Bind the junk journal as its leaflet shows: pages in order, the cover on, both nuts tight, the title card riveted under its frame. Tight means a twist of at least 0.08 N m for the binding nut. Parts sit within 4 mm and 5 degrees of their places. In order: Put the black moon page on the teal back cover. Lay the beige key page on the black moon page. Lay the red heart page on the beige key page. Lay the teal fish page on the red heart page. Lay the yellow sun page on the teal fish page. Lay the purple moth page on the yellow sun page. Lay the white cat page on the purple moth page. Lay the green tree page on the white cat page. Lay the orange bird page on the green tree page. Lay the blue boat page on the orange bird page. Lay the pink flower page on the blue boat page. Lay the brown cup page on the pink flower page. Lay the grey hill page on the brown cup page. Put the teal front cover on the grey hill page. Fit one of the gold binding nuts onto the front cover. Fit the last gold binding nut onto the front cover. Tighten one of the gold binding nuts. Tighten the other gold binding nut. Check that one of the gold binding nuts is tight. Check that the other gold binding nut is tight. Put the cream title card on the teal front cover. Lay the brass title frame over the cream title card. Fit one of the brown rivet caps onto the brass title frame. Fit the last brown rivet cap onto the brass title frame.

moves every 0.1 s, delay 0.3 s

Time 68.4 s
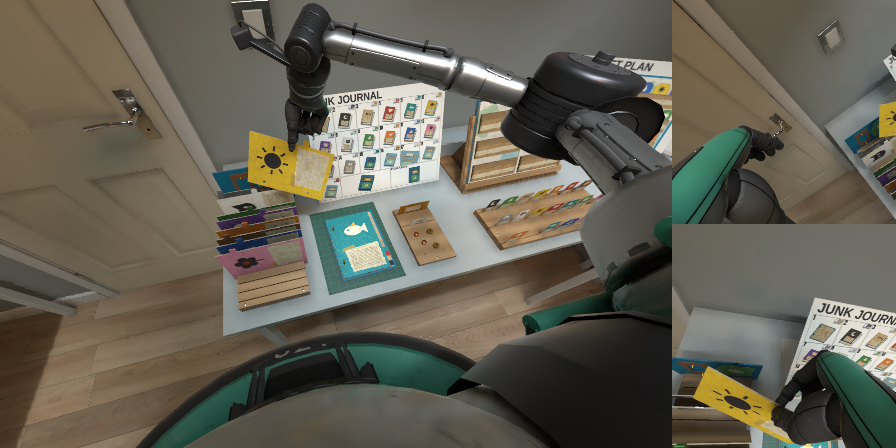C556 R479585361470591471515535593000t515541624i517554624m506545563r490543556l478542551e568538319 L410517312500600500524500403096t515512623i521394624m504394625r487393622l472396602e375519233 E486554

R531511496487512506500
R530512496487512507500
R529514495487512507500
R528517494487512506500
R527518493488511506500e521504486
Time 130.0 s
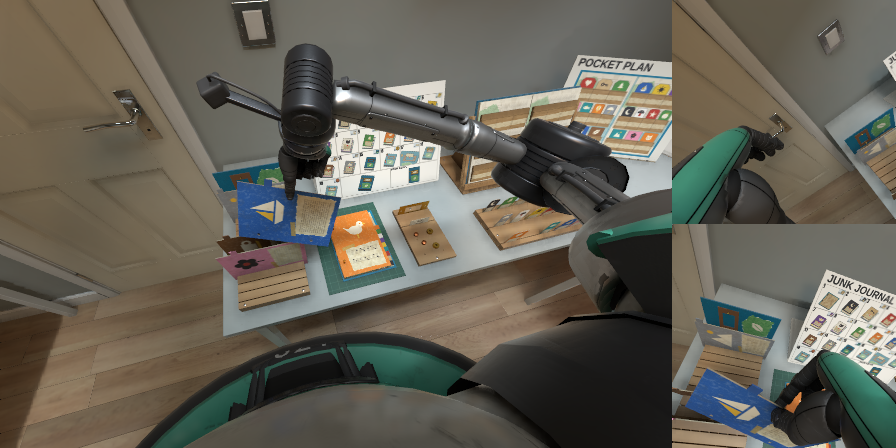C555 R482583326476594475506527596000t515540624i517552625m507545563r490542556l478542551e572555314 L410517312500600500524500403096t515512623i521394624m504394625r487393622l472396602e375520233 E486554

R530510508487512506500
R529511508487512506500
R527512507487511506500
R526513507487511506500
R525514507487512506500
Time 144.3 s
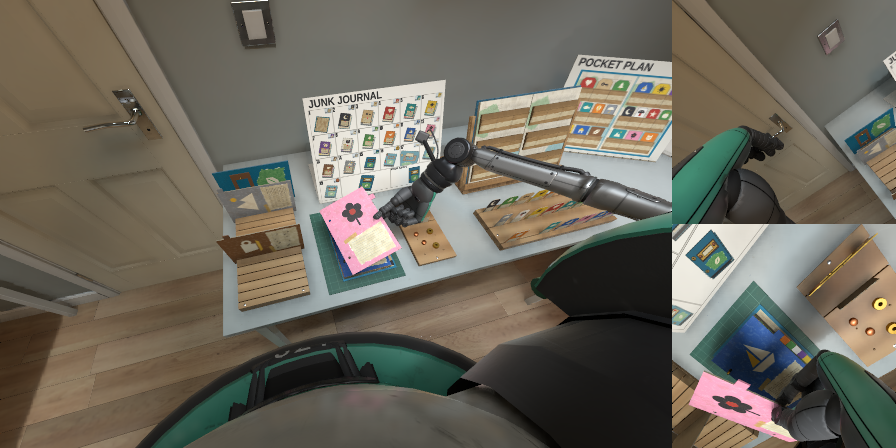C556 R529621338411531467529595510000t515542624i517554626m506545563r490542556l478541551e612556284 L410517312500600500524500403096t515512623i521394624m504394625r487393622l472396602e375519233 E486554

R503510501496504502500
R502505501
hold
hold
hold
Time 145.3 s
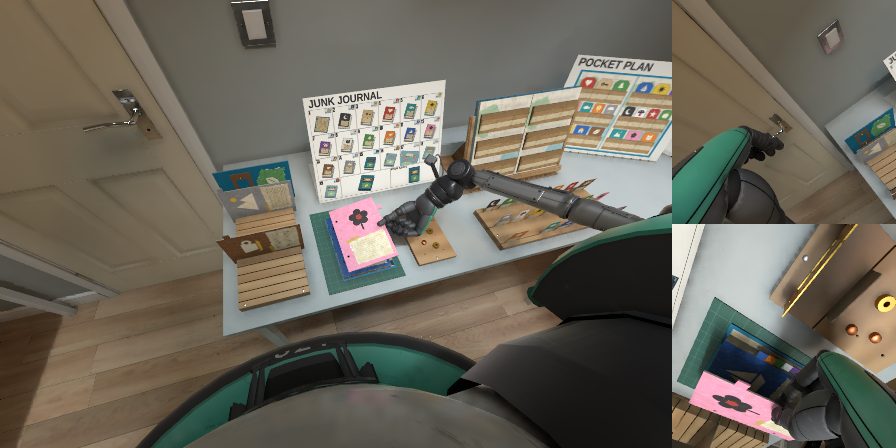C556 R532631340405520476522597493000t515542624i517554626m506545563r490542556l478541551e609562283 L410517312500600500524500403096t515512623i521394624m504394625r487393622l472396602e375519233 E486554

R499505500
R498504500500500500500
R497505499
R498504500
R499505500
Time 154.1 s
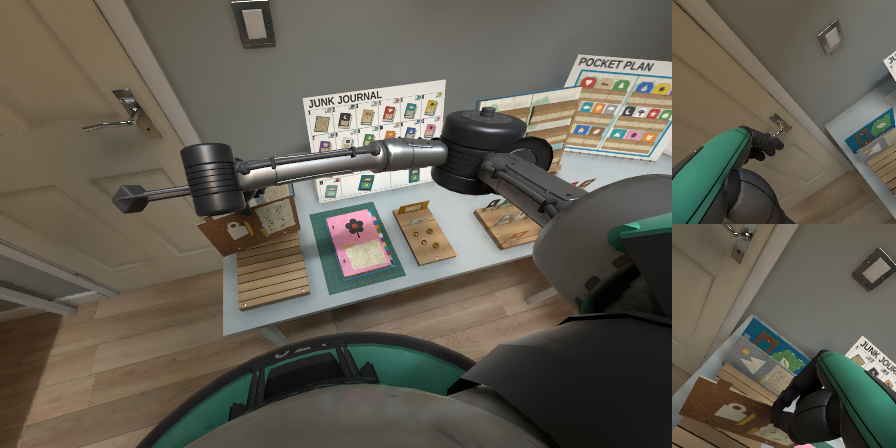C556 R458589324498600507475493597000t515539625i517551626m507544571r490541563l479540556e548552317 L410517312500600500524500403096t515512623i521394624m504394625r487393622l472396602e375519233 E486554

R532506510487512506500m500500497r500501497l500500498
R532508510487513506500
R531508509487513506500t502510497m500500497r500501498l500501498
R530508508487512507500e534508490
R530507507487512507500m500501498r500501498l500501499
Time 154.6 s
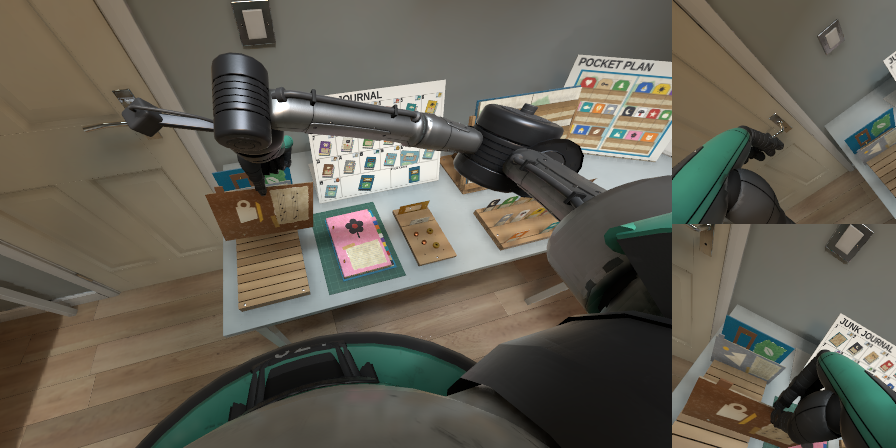C556 R470580327488599490492509599000t515539625i517551625m507544566r490541559l479540553e559553317 L410517312500600500524500403096t515512623i521394624m504394625r487393622l472396602e375519233 E486554

R531507508487512506500
R532507508487512506500
R532508509487512506500
R531509508487512506500
R530510508487512506500
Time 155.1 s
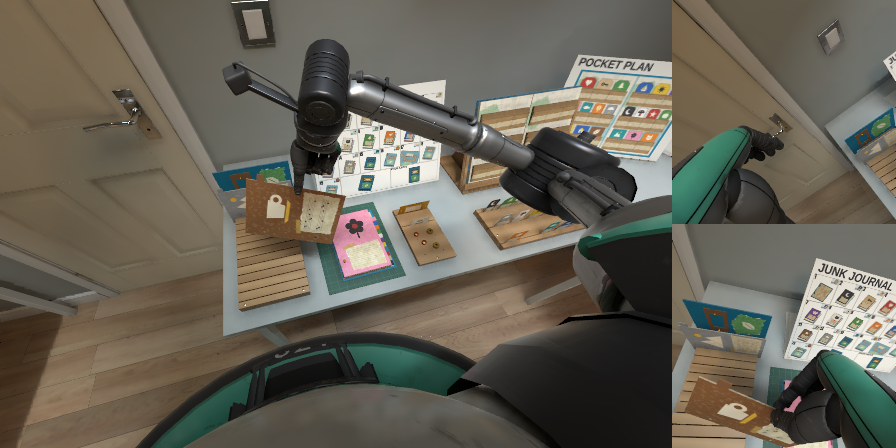C556 R487584331470591470514535593000t515539625i517551625m507545563r490542556l478541551e581558310 L410517312500600500524500403096t515512623i521394624m504394625r487393622l472396602e375519233 E486554

R529511507487512506500
R527513507488512506500
R525515506488512506500
R524516505488512506500e522496483
R523517504488512506500
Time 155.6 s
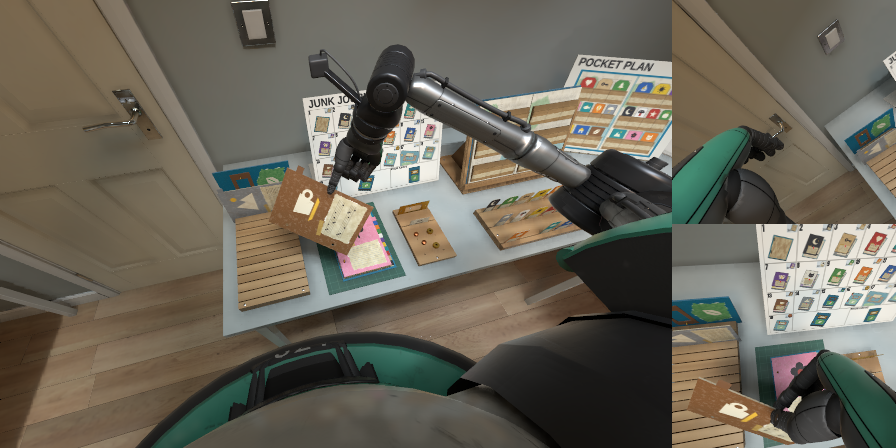C556 R503589334452577459528558576000t515539625i517551625m507545563r490542556l478541551e596559300 L410517312500600500524500403096t515512623i521394624m504394625r487393622l472396602e375519233 E486554

R522518503488512506500
R521519504488511506500
R520520504488511506500
R519523504488511506500i501493497r499501500
R518524504488511506500
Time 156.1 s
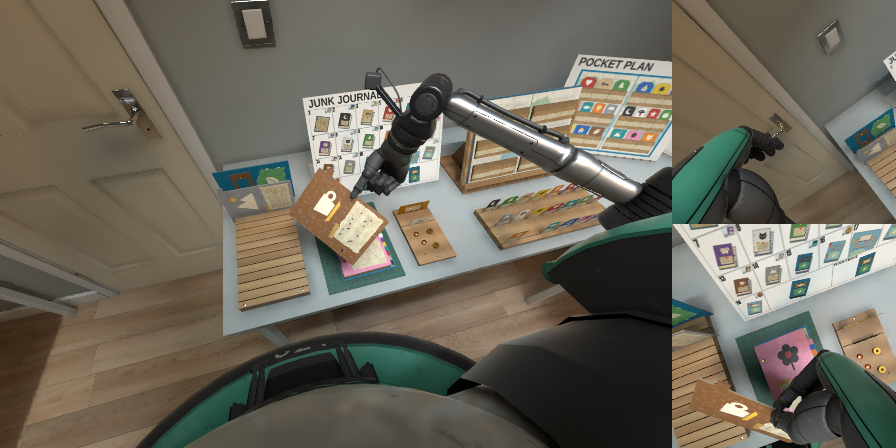C556 R513597336436562456534575556000t515539625i517551625m507545563r490542556l478541551e604558293 L410517312500600500524500403096t515512623i521394624m504394625r487393622l472396602e375519233 E486554

R517525503489512506500
R515526502489512506500
R513528502489511506500
R512529501489510506500
R513529501489511505500
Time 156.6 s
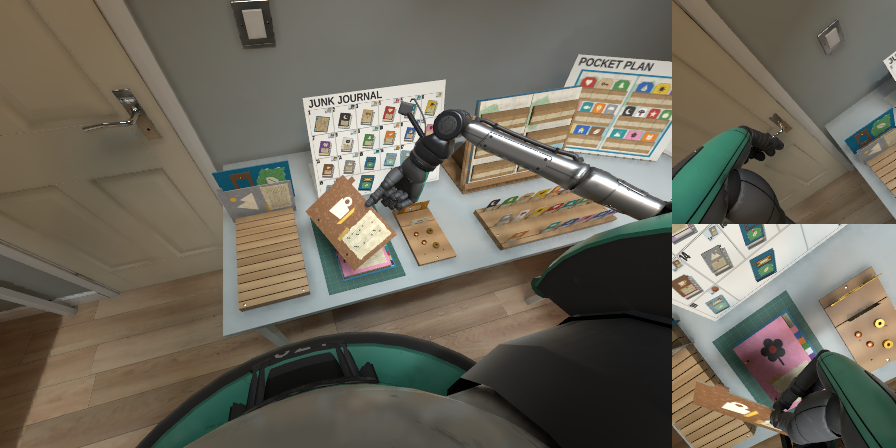C556 R523610339419543460534590528000t515538625i517550625m507545563r490543556l478541551e610559285 L410517312500600500524500403096t515512623i521394624m504394625r487393622l472396602e375519233 E486554

R512528501489511505500t503512496i501495499
R510524500490509505500
R508520499492508504500
R506514500495506503500i501492497
R504510500496504502500
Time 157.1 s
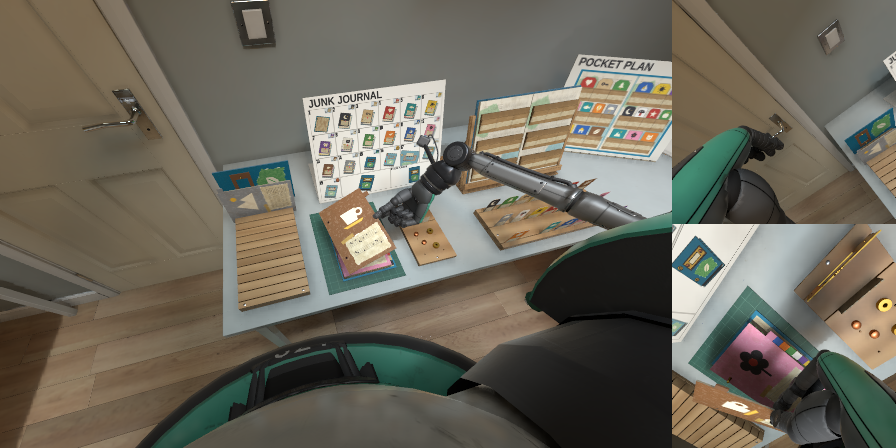C556 R529624340409527469527596505000t515538625i517550625m507545563r490543556l478541551e609563282 L410517312500600500524500403096t515512623i521394624m504394625r487393622l472396602e375519233 E486554

R502505500
R501502499
hold
hold
R502500499500501500500
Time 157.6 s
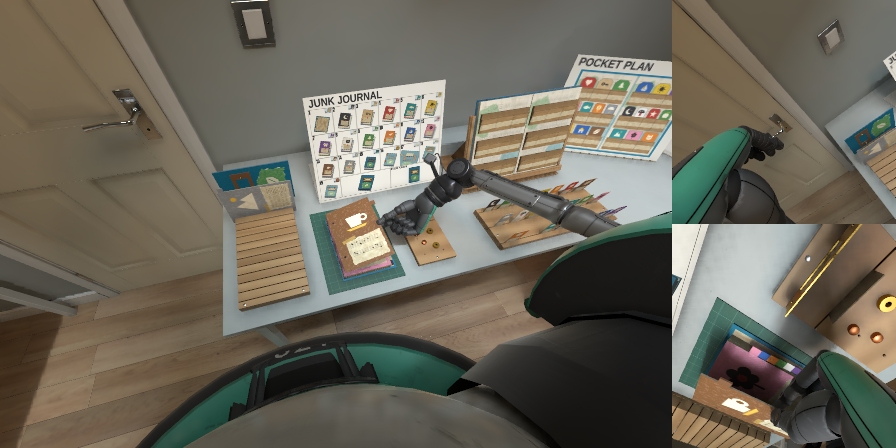C556 R532631340405520476522597493000t515540624i517552626m507545563r490543556l478541551e608566281 L410517312500600500524500403096t515512623i521394624m504394625r487393622l472396602e375519233 E486554

R504502498501502500500
R503504499
R500505500
R498505499
R498505499
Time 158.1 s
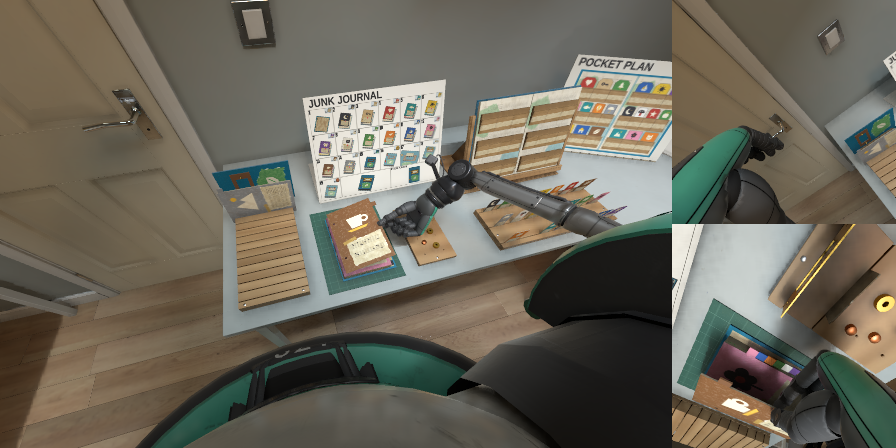C556 R533631339405520477522597493000t515540624i517552626m507545563r490543556l478541551e609566280 L410517312500600500524500403096t515512623i521394624m504394625r487393622l472396602e375519233 E486554

R498505499
R498505499
R499504499
R500504499
hold
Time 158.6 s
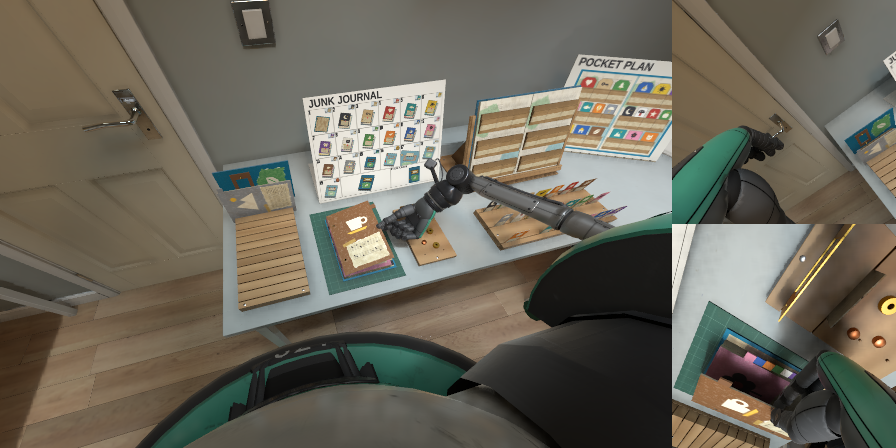C556 R532634339405520477522597493000t515540624i517552626m507545563r490543556l478541551e608567280 L410517312500600500524500403096t515512623i521394624m504394625r487393622l472396602e375519233 E486554

hold
R500500500
hold
Rt501508497i501494498
Rt500503499i500498499
Rt500499500i500501500
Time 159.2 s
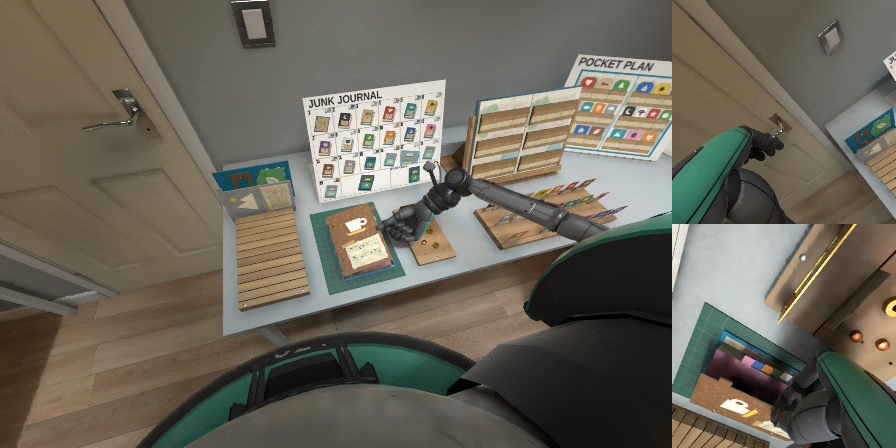C556 R532636339405520478522597493000t515540624i517552626m507545563r490543556l478541551e607568280 L410517312500600500524500403096t515512623i521394624m504394625r487393622l472396602e375519233 E486554

Rt500499500i500501500
Rt501498500i500502500
Rt501498500i500502500
Rt500495500i499506500m500500502r500499501l500499501
Rt500497500r500500503l501498503
Rm500499507r500499504l501498505
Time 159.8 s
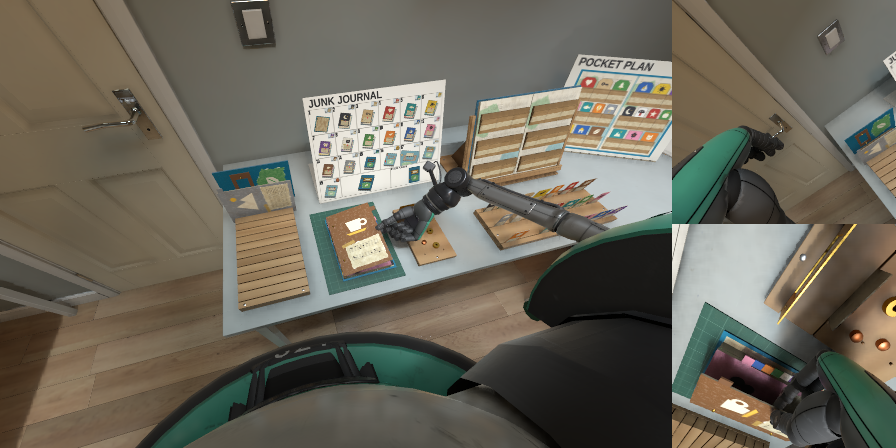C556 R532636339405520478522597493000t515537624i516555626m507545563r490543556l478541551e607568280 L410517312500600500524500403096t515512623i521394624m504394625r487393622l472396602e375519233 E486554

Rm500499504r501497505
R501499500m500498505r500498504
R505498501m500499504r500498503l500500502
R510495502r500500502
R514486504503498499500m500500502r500500502l500500502
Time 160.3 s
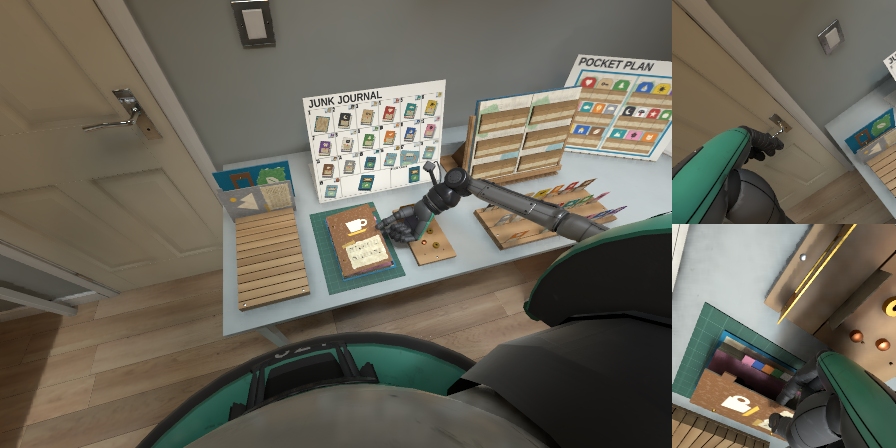C556 R532636339405520478522597493002t515535624i516560626m507544569r490540562l479539556e607568280 L410517312500600500524500403096t515512623i521394624m504394625r487393622l472396602e375519233 E486554

R514477505506495498500m499501502r500500502
R504470506509491496500r500500502l501500502
R491468507511489494500
R482470509512488493500
R476473511512488493500
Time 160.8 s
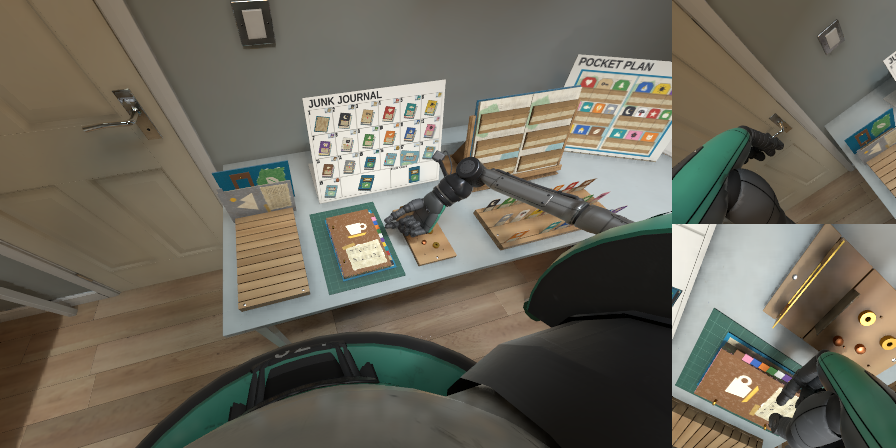C556 R538629341406524474525597500002t515534624i516560626m506543573r490540565l478539558e610564280 L410517312500600500524500403096t515512623i521394624m504394625r487393622l472396602e375519233 E486554

R472476512512487493500
R470477513513487493500e484501521
R468479513513488494500
R467480513513488494500
R467481512512488493500
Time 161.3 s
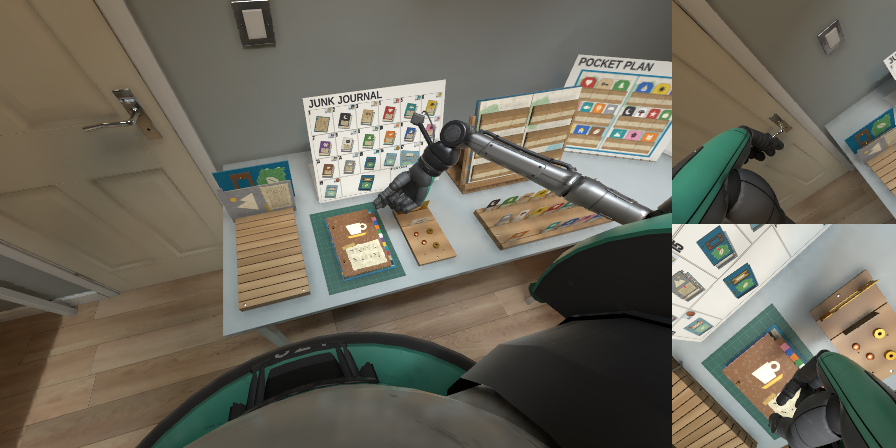C556 R525614346420545460534589531002t515534624i516560626m506543574r490540566l479539559e606561288 L410517312500600500524500403096t515512623i521394624m504394625r487393622l472396602e375519233 E486554

R467481512513488493500
R467482511513488493500
R467483510513488494500
R467485508512488494500
R467487506512488493500
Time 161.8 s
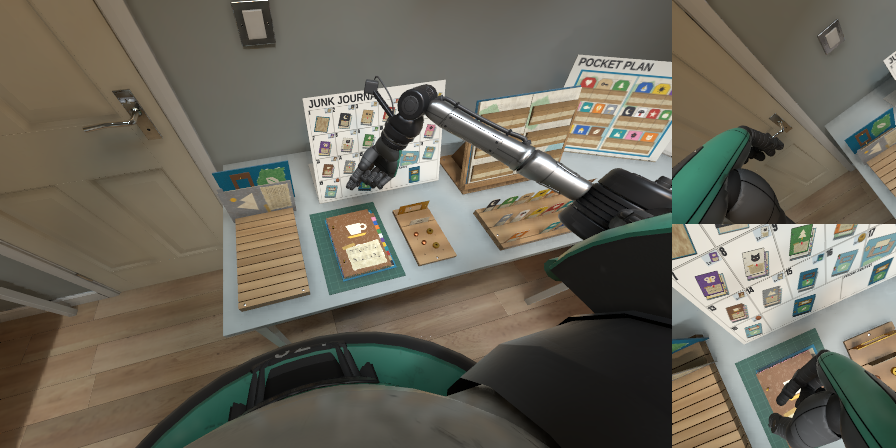C556 R508604353436564457534574559002t515534624i516560626m506543574r490540566l479539559e593563300 L410517312500600500524500403096t515512623i521394624m504394625r487393622l472396602e375519233 E486554

R467489505513488493500
R468491505513488494500
R469492504513488494500
R470492503513488493500
R470495502513488493500
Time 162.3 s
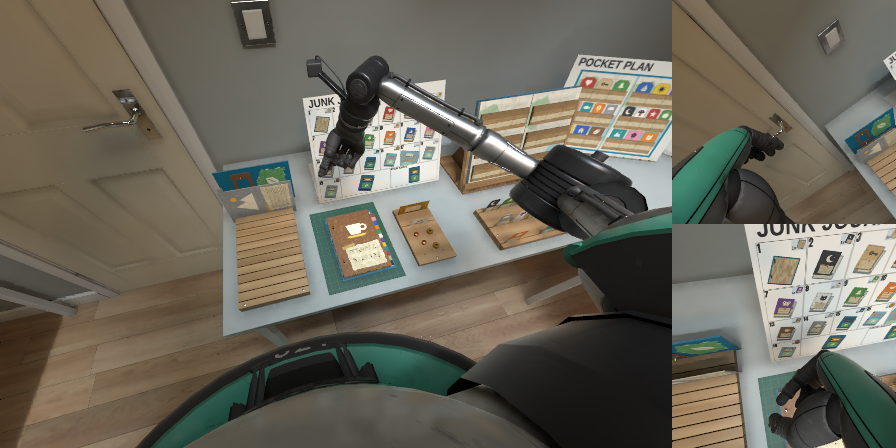C556 R491598357455580461525554581002t515534624i516560626m506543574r490540566l479539559e578561310 L410517312500600500524500403096t515512623i521394624m504394625r487393622l472396602e375519233 E486554

R470498501513488494500
R470500500513488494500e477493507
R470501499513488493500e477493506
R470502499513488493500e476494505
R471504498513488494500
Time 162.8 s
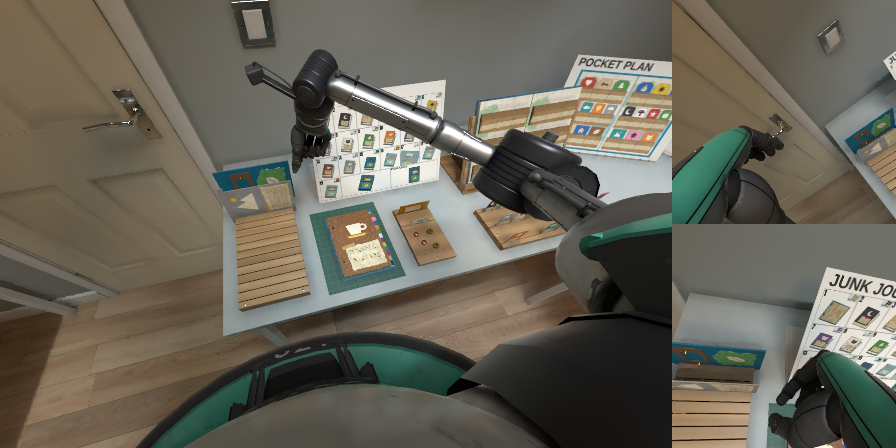C556 R477597359472592472512533594002t515534624i516560626m506543574r490540566l479539559e567559314 L410517312500600500524500403096t515512623i521394624m504394625r487393622l472396602e375519233 E486554

R471503498513488494500
R472504499513488494500
R471508498513488494500
R471512497512488494500
R475516497510491495500
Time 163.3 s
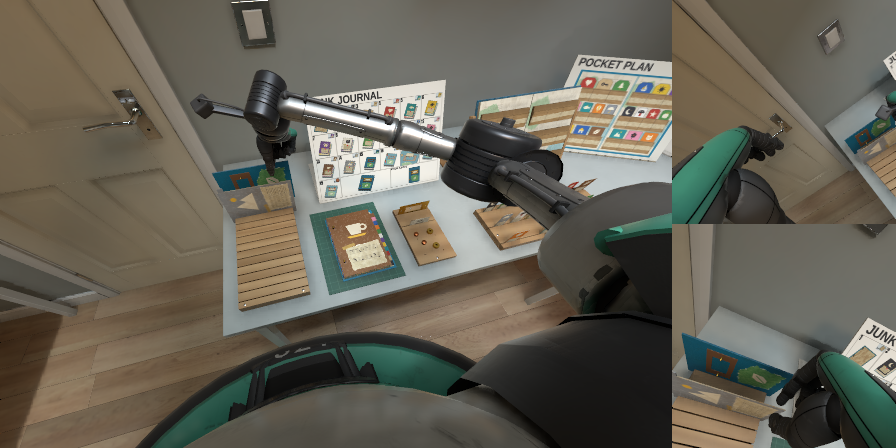C556 R462599359489599490492509599002t515534624i516560626m506543574r490540566l479539559e554556316 L410517312500600500524500403096t515512623i521394624m504394625r487393622l472396602e375519233 E486554

R482519498507494497500
R489517498
R494512498501499500500
R498507499
R500502500
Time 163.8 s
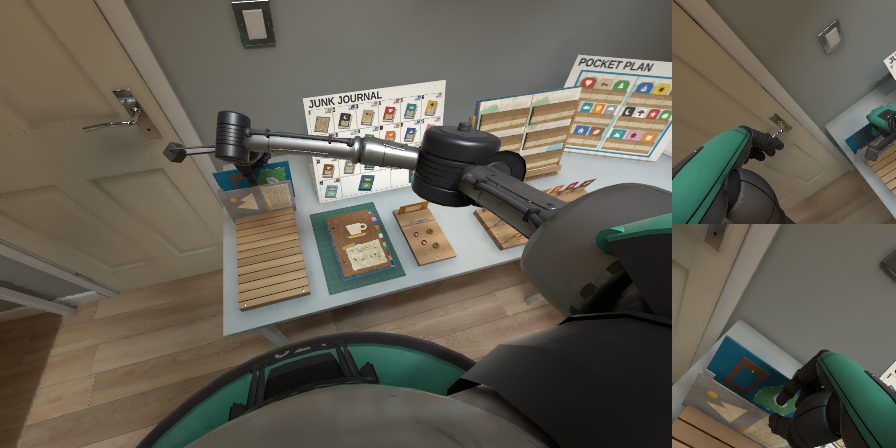C556 R449607358498600506476494597002t515534624i516560626m506543574r490540566l479539559e541558314 L410517312500600500524500403096t515512623i521394624m504394625r487393622l472396602e375519233 E486554

hold
hold
R500505501
R499510501e500500499
R499512500
R500510501
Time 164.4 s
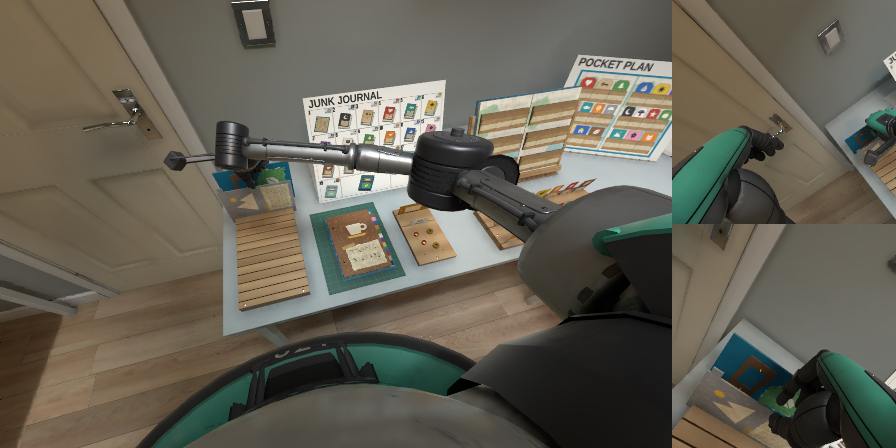C556 R448609358498600506475493597002t515534624i516560626m506543574r490540566l479539559e540558314 L410517312500600500524500403096t515512623i521394624m504394625r487393622l472396602e375519233 E486554

R500510501
R500509500
R500507500
R500504500
R500502500
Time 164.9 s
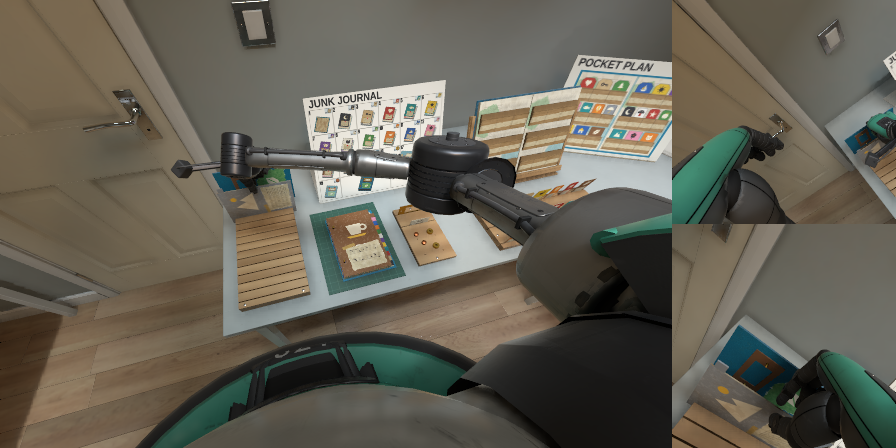C556 R448615359498600506475493597002t515534624i516560626m506543574r490540566l479539559e539560313 L410517312500600500524500403096t515512623i521394624m504394625r487393622l472396602e375520233 E486554

hold
hold
Rt500503500i501496500
Rt500505500i501494500
Rt500505500i501494500
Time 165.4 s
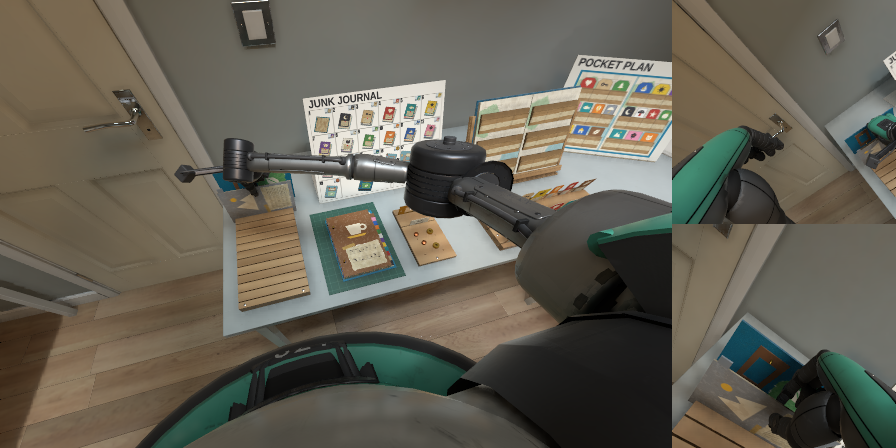C556 R448617359498600506475493597002t515534624i516560626m506543574r490540566l479539559e539561313 L410517312500600500524500403096t515512623i521394624m504394625r487393622l472396602e375520233 E486554

Rt500505500i501494499
R500497500i500496499
R500487500t500504498i501494498r500501499l500500499
R500474500t500508496i501490496m501500497r500500497l500500498
R500459499l501500497
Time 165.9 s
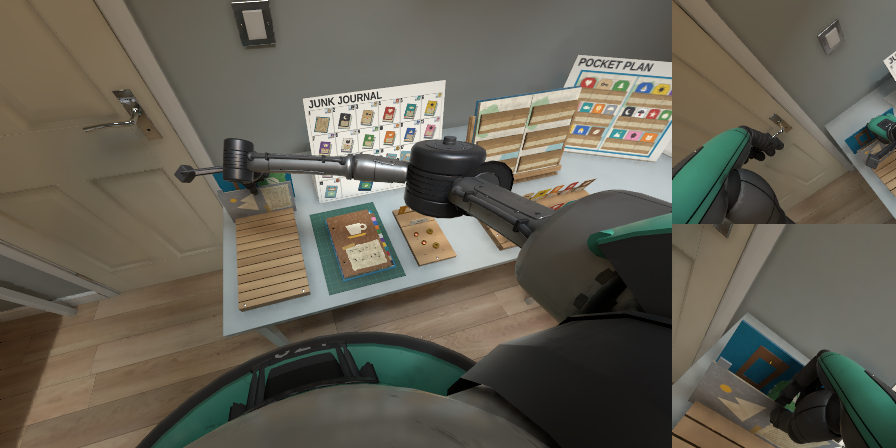C556 R448617359498600506475493597000t515539625i517554626m506543574r490540566l479539559e539561313 L410517312500600500524500403096t515512623i521394624m504394625r487393622l472396602e375520233 E486554

R500449499t500509497i501492497m500500497r500500497e503478509
R500444500m500500497r500500497l501501497e502475509
R502445500t501509498m500500497r500500497e501476508
R509451499497503501500m500500497r500500497l500500498
R517460499494506503500m500500497r500500497l500500498
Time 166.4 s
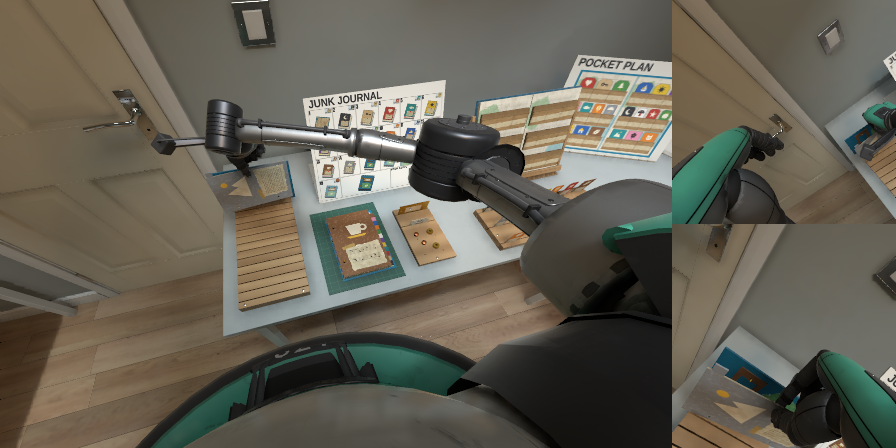C556 R448598359498600507475493597000t515540624i517552625m506544570r490540563l479539556e540555315 L410517312500600500524500403096t515512623i521394624m504394625r487393622l472396602e375519233 E486554

R525479500490509505500
R531497501488511506500m500500497r500501498l500501498
R534508501487512506500
R534509501487512506500
R533508501487512506500t502508497m500501498r499501499l500501499e527508497
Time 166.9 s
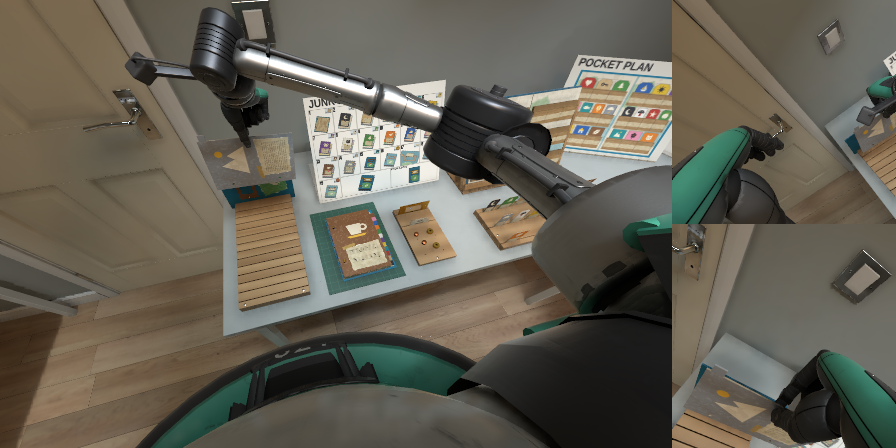C556 R458579358491599495488504599000t515540624i516552625m506544565r491540558l479540553e548548319 L410517312500600500524500403096t515512623i521394624m504394625r487393622l472396602e375519233 E486554

R532508501487513506500e527507496
R533507500487513507500e528508495
R535508499486512507500r500501499
R535508499486512506500
R533509500487512506500
